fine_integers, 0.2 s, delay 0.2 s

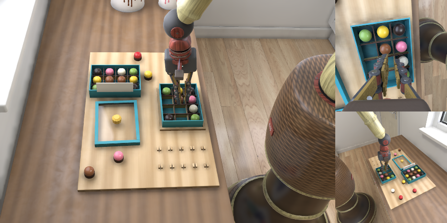R 493 -64 861, -14 -2 -99, -99 -1 14, 13. Base. Camera 572 798 1722, -3 -68 -74, -100 -4 7
49262,-6403,86123,21540,-21264,-1328,1264,0,0,0

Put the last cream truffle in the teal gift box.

49325,-5798,86122,24569,-17463,-1912,1265,12,-21,-1
